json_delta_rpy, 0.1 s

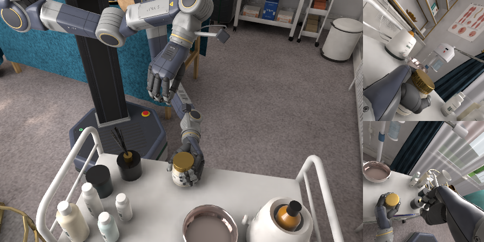R 523 128 840, -1 0 -100, 48 -88 0, 3, tips 14 47 121, 23 65 127, 3 65 126, -14 75 124, -31 76 112. L 629 103 645, 47 -88 -9, -88 -45 -16, 32, tips 16 -23 122, 20 -70 123, 6 -72 124, -12 -75 121, -27 -85 109. Camera 1054 -61 1287, -67 28 -69, 37 93 1

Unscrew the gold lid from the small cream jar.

{"right": {"grip": 0.76, "thumb": {"thumb_x": 0.0, "thumb_y": -2.9, "thumb_z": -0.2}, "index": {"index_x": -1.2, "index_y": 3.1, "index_z": -0.4}, "ring": {"ring_x": 0.3, "ring_y": 1.2, "ring_z": -0.1}, "little": {"little_x": 0.7, "little_y": 1.5, "little_z": -0.7}}, "left": {"position": {"x": -0.2, "y": 0.4, "z": -1.5}, "grip": 0.18}}
